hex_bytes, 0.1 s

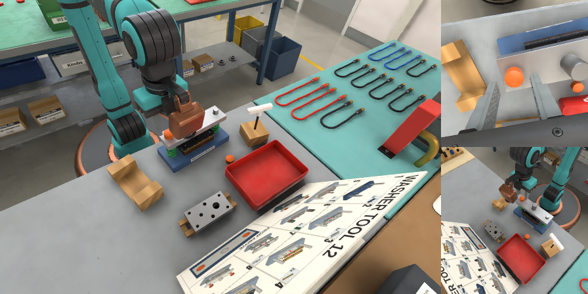R -110 431 414, 0 100 0, 77 0 64, 40. Camera 575, 5 77 63, 100 -6 0

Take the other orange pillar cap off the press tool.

8017F6840800800800A2F
